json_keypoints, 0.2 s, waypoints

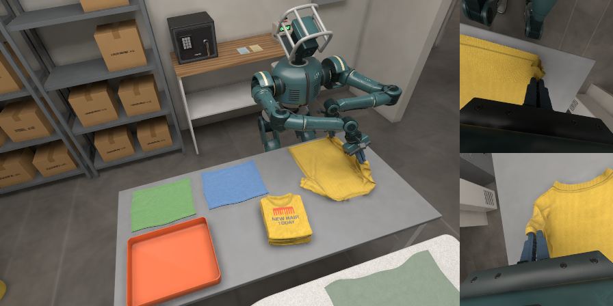R 546 95 900, 33 32 -88, 11 -95 -31, 4. L 289 104 857, -1 21 -98, -3 98 21, 3. Base. Camera 1247 -665 1818, -72 14 -68, 27 96 -9
{"right": {"points": [505.5, 56.2, 1006.6, 544.4, 106.6, 904.1, 547.0, 83.7, 896.7]}, "left": {"points": [290.1, 78.5, 974.4, 288.8, 114.9, 859.5, 289.6, 92.5, 854.6]}, "base": [0.0, 0.0, 0.000]}

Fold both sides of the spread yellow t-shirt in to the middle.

{"right": {"points": [507.4, 42.2, 1003.1, 546.4, 92.2, 900.8, 547.6, 73.5, 894.0]}, "left": {"points": [291.6, 70.5, 972.7, 289.6, 108.4, 858.4, 290.2, 88.6, 853.6]}, "base": [0.3, -0.1, 0.000]}
